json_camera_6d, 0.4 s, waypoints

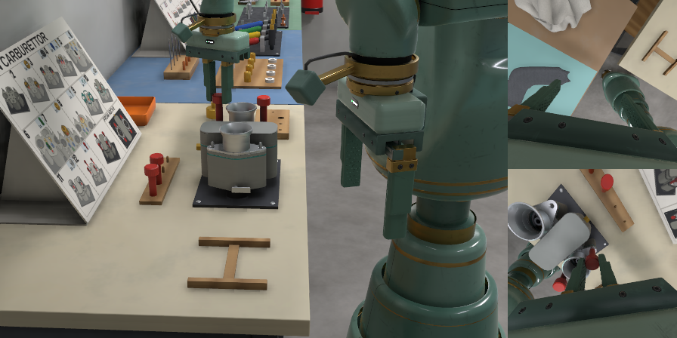R -66 -138 1247, 1 92 40, -86 -20 46, 24. L 122 31 690, 1 92 40, -22 -39 89, 110. Base. Camera 529, -1 -92 -40
{"right": {"position": [-0.066, -0.138, 1.247], "rotation": [-0.502, 0.351, -0.791, -0.865, -0.196, 0.462], "gripper": 0.024}, "left": {"position": [0.122, 0.031, 0.690], "rotation": [-0.975, 0.094, -0.200, -0.221, -0.392, 0.893], "gripper": 0.110}, "base": [0.000, 0.000, 0.000]}

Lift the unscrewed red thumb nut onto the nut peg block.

{"right": {"position": [-0.065, -0.138, 1.248], "rotation": [-0.509, 0.350, -0.786, -0.861, -0.199, 0.469], "gripper": 0.036}, "left": {"position": [0.122, 0.031, 0.690], "rotation": [-0.975, 0.094, -0.200, -0.221, -0.392, 0.893], "gripper": 0.110}, "base": [0.000, 0.000, 0.000]}
